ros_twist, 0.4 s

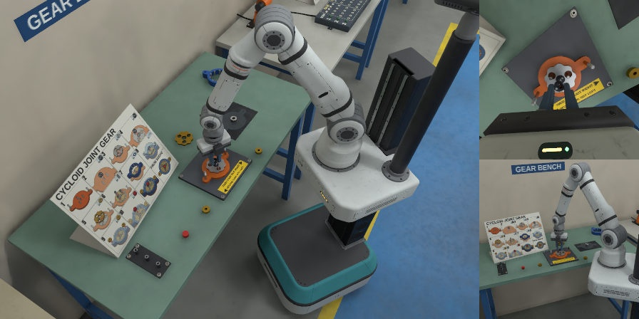R 432 -202 69, 0 0 -100, -100 -8 0, 19. Base. Camera 728 656 1199, -26 -57 -78, -91 42 0

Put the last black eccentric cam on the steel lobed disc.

twist: {linear: {x: 0.000, y: 0.001, z: -0.010}, angular: {x: 0.00, y: 0.00, z: -0.01}}
gripper: {position: 0.000}
cmd_vel: {linear: {x: 0.000, y: 0.000}, angular: {z: 0.000}}
